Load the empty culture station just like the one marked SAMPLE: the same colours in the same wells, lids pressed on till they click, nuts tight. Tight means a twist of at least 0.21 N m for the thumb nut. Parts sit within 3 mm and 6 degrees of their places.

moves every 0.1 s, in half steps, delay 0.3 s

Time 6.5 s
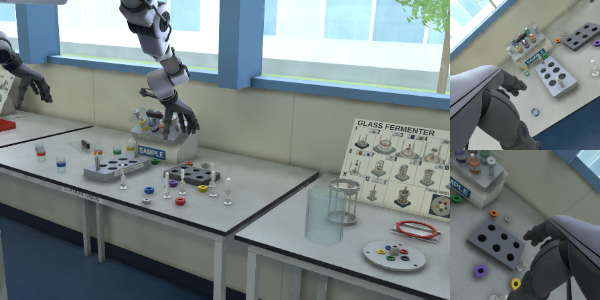C516 R458603664500600500554500584096t515488623i526605624m505606625r484606622l460602603e448505577 L337578661500600500446500416096t515512623i526395624m505394625r484394622l460398603e269512582

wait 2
Lr501511501l500502501
Lr504542494l505524507
Lr505563467l511553495
Lr503550447l512560467
Lr501521458l507537454
Lr500503480l501509466
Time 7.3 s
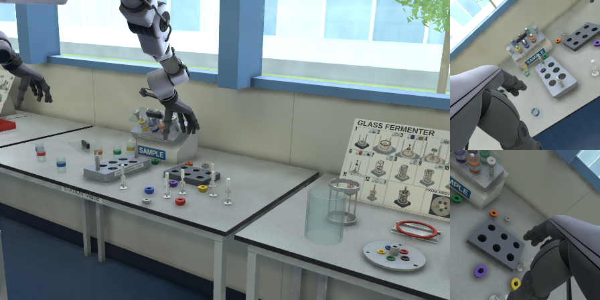C516 R458603664500600500554500584096t515488623i526605624m505606625r484606622l460602603e448505577 L337578661500600500446500416096t515512623i526395624m505394625r487424620l464414609e269512582

Lr500501494l499498485
Lr500500495l500499494
B504502499
B513507496
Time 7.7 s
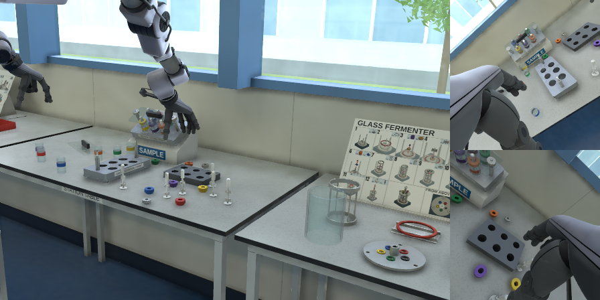C516 R458603664500600500554500584096t515488623i526605624m505606625r484606622l460602603e448505577 L337578661500600500446500416096t515512623i526395624m505394625r489460570l473463564e269512582

B526514492
B539521488
B549526486
B553528485
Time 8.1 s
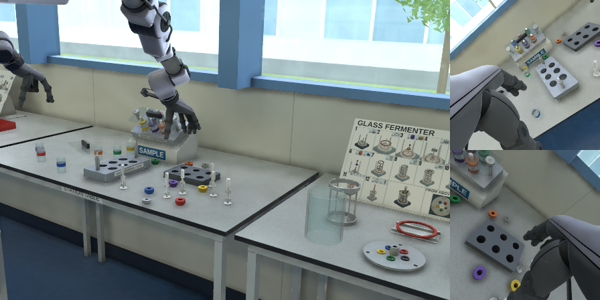C516 R460604667500600500555500584096t515488623i526605624m505606625r484606622l460602603e449505579 L338578665500600500445500416096t515512623i526395624m505394625r489460566l473462560e270512584

B553529484
B549526485
B543523487
B532517490
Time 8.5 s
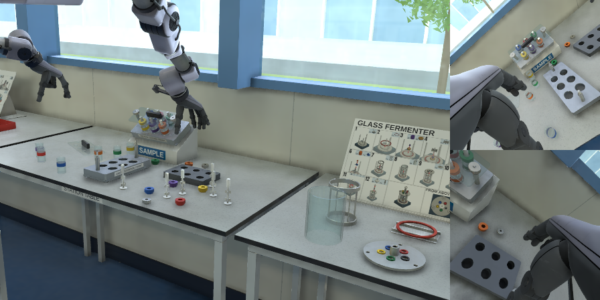C516 R468603687500600500558500581096t515488623i526605624m505606625r484606622l460602603e453505598 L346578691500600500442500419096t515512623i526395624m505394625r489460566l473462560e274512610

B518510494
hold
hold
hold
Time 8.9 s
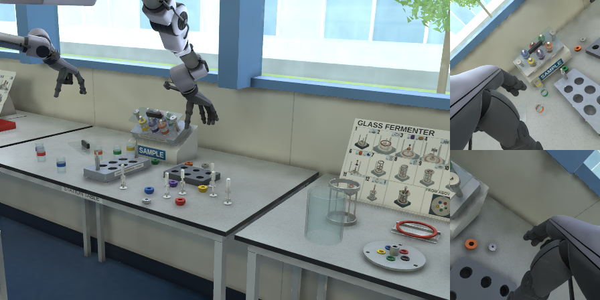C516 R475603703500600500561500579096t515488623i526605624m505606625r484606622l460602603e457505616 L353578711500600500439500421096t515512623i526395624m505394625r489460566l473462560e279512635

hold
hold
hold
R500502500 L500502500
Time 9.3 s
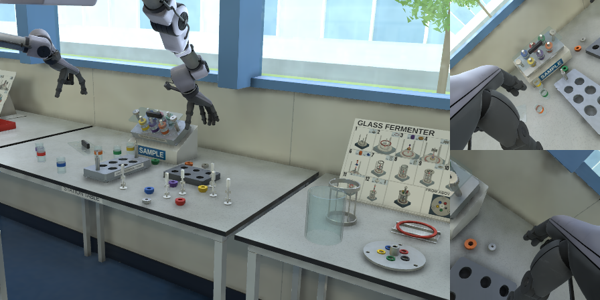C516 R475604703500600500561500579096t515488623i526605624m505606625r484606622l460602603e458505617 L353578710500600500439500421096t515512623i526395624m505394625r489460566l473462560e280512637

R500510500e500510500 L500510500e500510500
R500524498e502520502 L500522500e500522502
R500536500e500536500 L500536500e500534502
R500546502e493560489 L500546500e502546496
R500556500e482594473 L500554500e509558491
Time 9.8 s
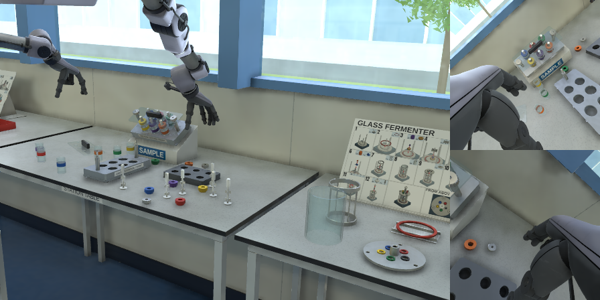C516 R475604703500600500561500579096t515488623i526605624m505606625r484606622l460602603e457506617 L353579711500600500439500421096t515512623i526395624m505394625r489460566l473462560e280513637

R500556498e485584479 L500554498e507556492
R500550500e495560492 L500550500e502550496
R502544506e500544502 L502544502e500546500
R500546502e500546500 L500544500e500546500
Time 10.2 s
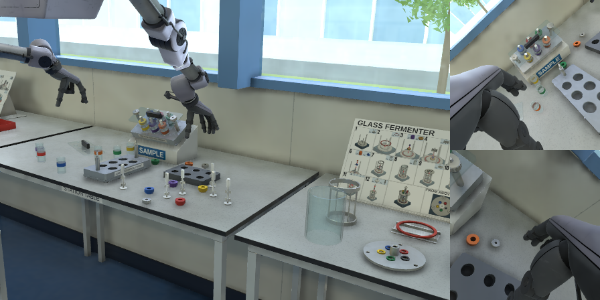C516 R475614703500600500561500579096t515488623i526605624m505606625r484606622l460602603e456519615 L353588711500600500439500421096t515512623i526395624m505394625r489460566l473462560e280523636

R500548500e498548498 L500546500e500546498
R500548500e498548498 L500548500e502548498
R500544502e502542502 L500544500e500544500
R500548502e500546500 L500546500e500546500
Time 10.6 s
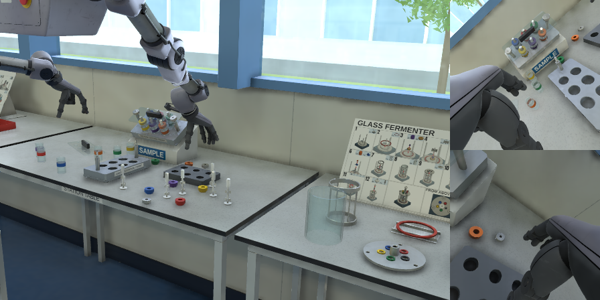C516 R475624703500600500561500579096t515488623i526605624m505606625r484606622l460602603e455531614 L353598711500600500439500421096t515512623i526395624m505394625r489460566l473462560e281533636

R500546502e500546498 L500546500e500546500
R500542500e507526511 L500542500e498540504
R502532500e520490529 L500530500e491526509
R500516502e514484523 L500516502e491512509
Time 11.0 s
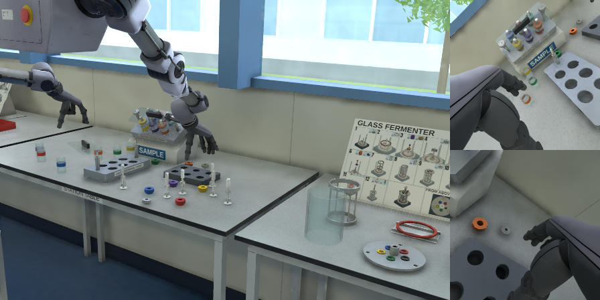C516 R475634703500600500561500579096t515488623i526605624m505606625r484606622l460602603e455541614 L353608711500600500439500421096t515512623i526395624m505394625r489460566l473462560e281543636

hold
hold
hold
hold
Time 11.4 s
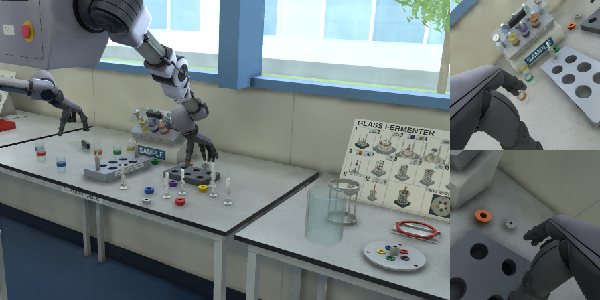C516 R475641703500600500561500579096t515488623i526605624m505606625r484606622l460602603e458542617 L354615711500600500439500421096t515512623i526395624m505394625r489460566l473462560e279549637

hold
R504500500
R514500503504502498500
R532498506512504495500
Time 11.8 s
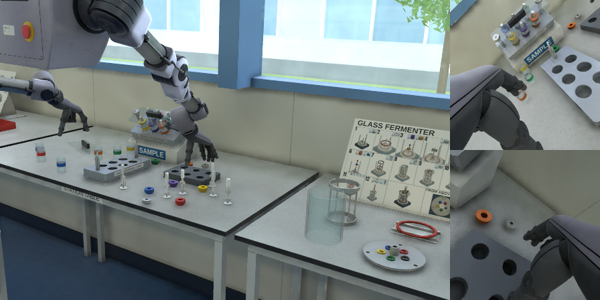C516 R475641703500600500561500579096t515488623i526605624m505606625r484606622l460602603e458542617 L353615711500600500439500421096t515512623i526395624m505394625r489460566l473462560e279549637

R551496510521506491500
R573490511527508490500
R592486510535508486500
R604478507541506485500
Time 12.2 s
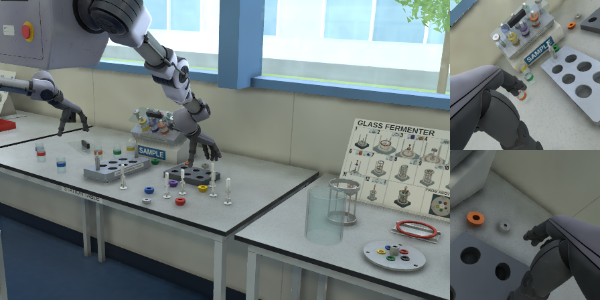C516 R480640704503600506562494578096t515488623i526605624m505606625r484606622l460602603e458543616 L353615711500600500439500421096t515512623i526395624m505394625r489460566l473462560e279549637

R613472496547502483500
R613464486549494483500
R606460471549486485500e528546440
R591458456545476487500e525550432
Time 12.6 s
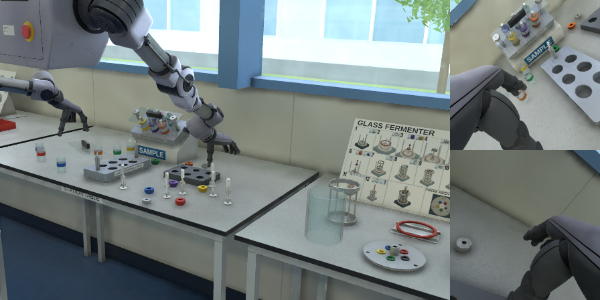C516 R500636707513594531564468570096t515488623i526605624m505606625r484606622l460602603e463549611 L353615711500600500439500421096t515512623i526395624m505394625r489460566l473462560e279549637

R575458437537466491500e526554420
R559450428526460494500 L500500498
R551434429516460497500
R545428429504460500500
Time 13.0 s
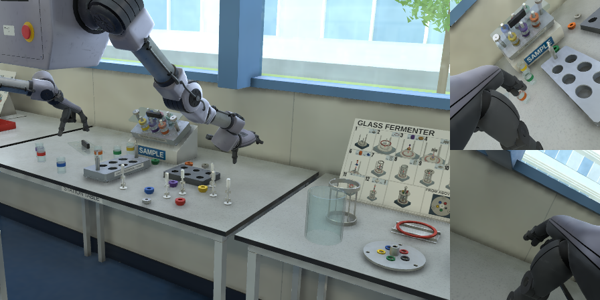C516 R521627701515577562551440562096t515488623i526605624m505606625r484606622l460602603e469559598 L353615711500600500439500421096t515512623i526395624m505394625r489460566l473462560e279549637

R537434422490464503500
R534444408478470504500
R533454398466480506500
R536458388455490507500
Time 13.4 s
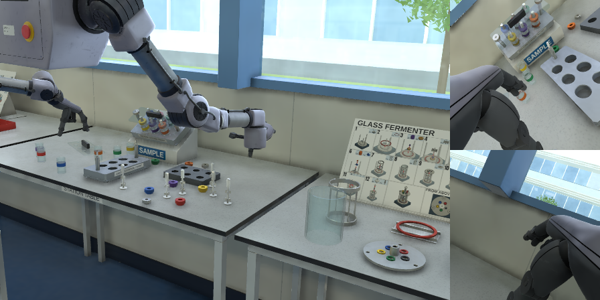C516 R531613686496572570530435569096t515488623i526605624m505606625r484606622l460602603e474567582 L353615711500600500439500421096t515512623i526395624m505394625r489460566l473462560e279549637

R538460386451502507500
R540458384452514505500
R538452384452524501500
R535450392456530499500
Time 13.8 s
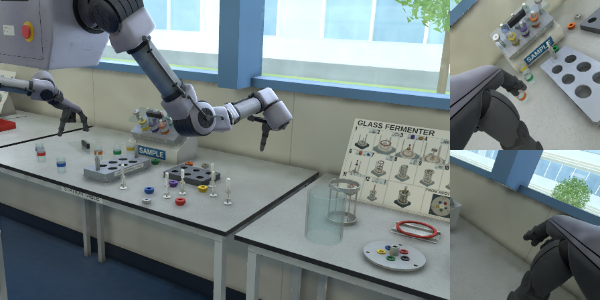C516 R538604663485587547523457587096t515488623i526605624m505606625r484606622l460602603e479570568 L353615711500600500439500421096t515512623i526395624m505394625r489460566l473462560e279549637

R531448400462534497500
R526448412470536496500
R521450421476536494500
R517454435480532493500
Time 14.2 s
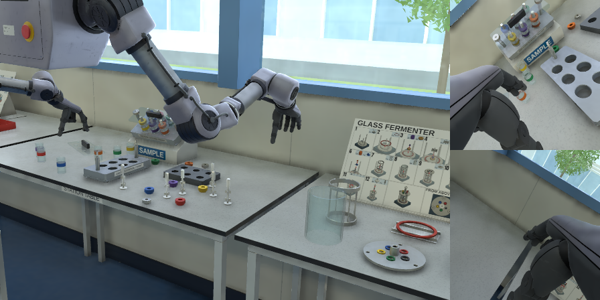C516 R546594638491598518540487591096t515488623i526605624m505606625r484606622l460602603e483570556 L353615711500600500439500421096t515512623i526395624m505394625r489460566l473462560e279549637

R511464451486526495500
R506472466490520495500
R503482480494512498500
R501492492
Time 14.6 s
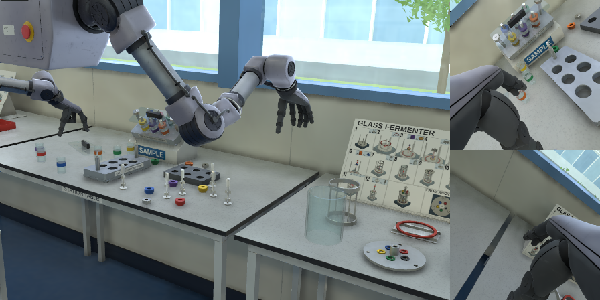C516 R550584621498600503562499579096t515488623i526605624m505606625r484606622l460602603e485569548 L353615711500600500439500421096t515512623i526395624m505394625r489460566l473462560e279549637

hold
R500502500500500500500
hold
Lt500499500i500501500m500501500
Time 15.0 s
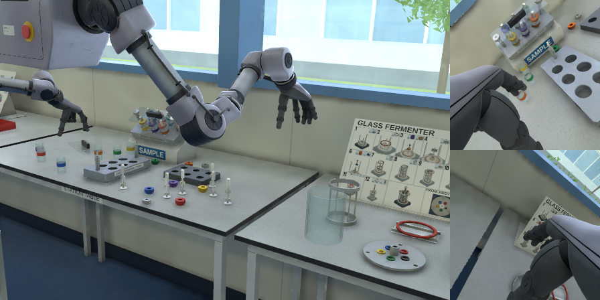C516 R551581617500600500568500574096t515488623i526605624m505606625r484606622l460602603e486569546 L353615711500600500439500421096t515512623i526395624m505394625r489460566l473462560e279549637

L494508496500498500500t500496501i500504501m500504500
L485520489500494500500t500493501i499507501m500508500
R500500500 L473540482500490500500t500491501i499509501m500510500
L467558480500490500500t500490500i499510500m500510500
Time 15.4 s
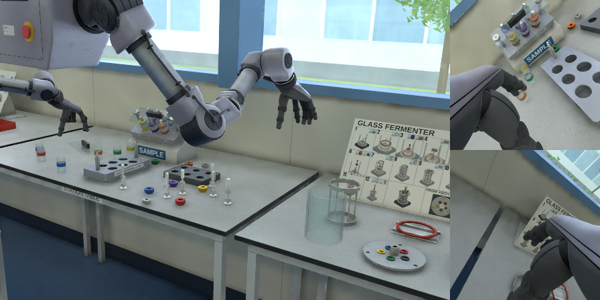C516 R551581617500600500568500573096t515488623i526605624m505606625r484606622l460602603e486569546 L353615711500600500439500421096t515511623i526396625m505394625r489460566l473462560e279549637

L463570479500488500500t500490500i499510500m500510500
L465568482500488500500t500489500i499510500m500511500
L471558484500490500500t500489500i499510500m500511500
L481542491t500489500i499510500m500511500
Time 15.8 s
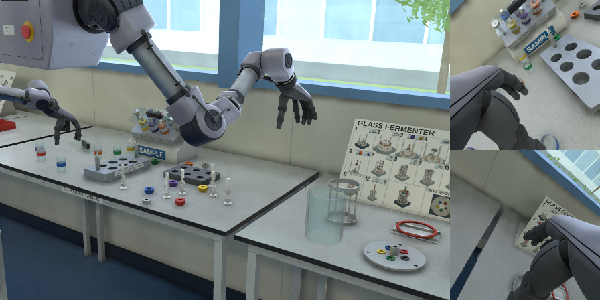C516 R551581617500600500568500574096t515488623i526605624m505606625r484606622l460602603e486569546 L347625707500600500445500417078t515500624i525408626m505406625r489460566l473462560e280552631

L490524495i500502500m500503500l500500499
Lt500501500i500500499m500501500
Lt500501500i500502500m500502500
L500500502500498500500t500499500i500501500m500501500
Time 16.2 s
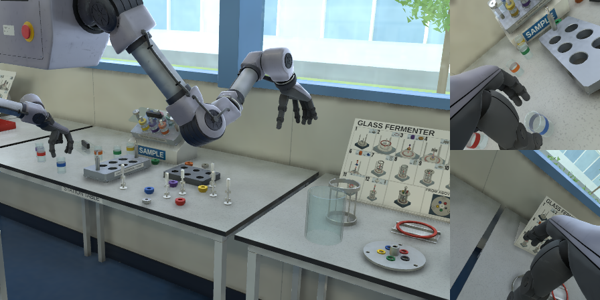C516 R551581617500600500568500574096t515488623i526605624m505606625r484606622l460602603e486569546 L342636704500600500449500414052t515487624i523420626m505420625r489460566l473462560e284558623

Lt501481497i499509499m500509498r500500498l500500499
L500500500t500498500i500502500m500502500r500499500l500500501
Lt500502500l500500501
L500506500t499507501r500500501
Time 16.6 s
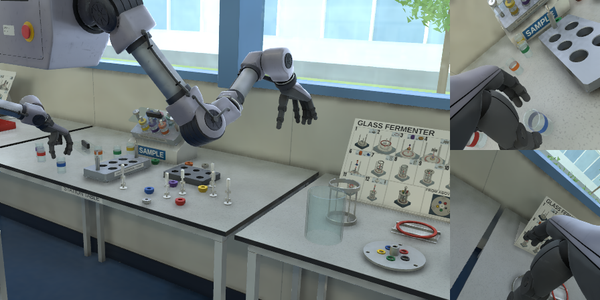C516 R551581617500600500568500574096t515488623i526605624m505606625r484606622l460602603e486569546 L342637704500600500450500413049t515485624i523421626m505421625r489460566l473462559e284559622

L500518502
L500524502
L500524502
L500520502
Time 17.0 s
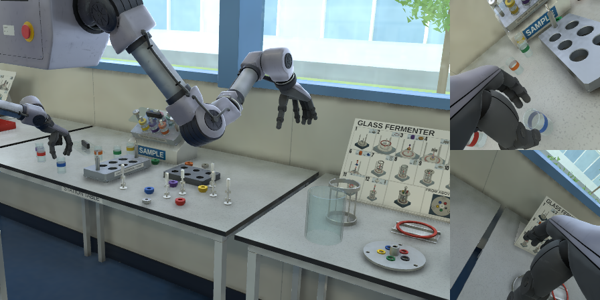C516 R551581617500600500568500574096t515488623i526605624m505606625r484606622l460602603e486569546 L342637704500600500450500413045t515483624i523423626m505423625r489460566l473462560e285559622

L500516502
L498508500
hold
hold
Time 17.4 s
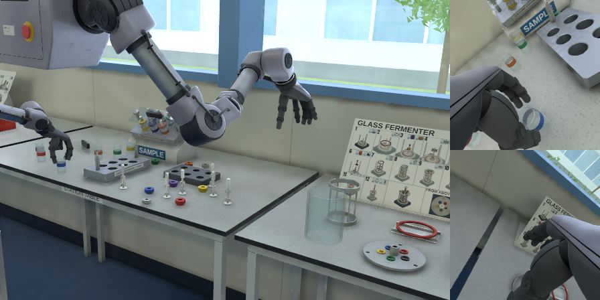C516 R551581617500600500568500574096t515488623i526605624m505606625r484606622l460602603e486569546 L342642705500600500450500413045t515483624i523423626m505423625r489460566l473462560e288563620

hold
Lt500497500i500503500m500502500
Lt500493500i499506500m500506500
Lt500490500i499509500m500509500
Lt500489500i499510500m500511500
Lt500497500i499506500m500505500
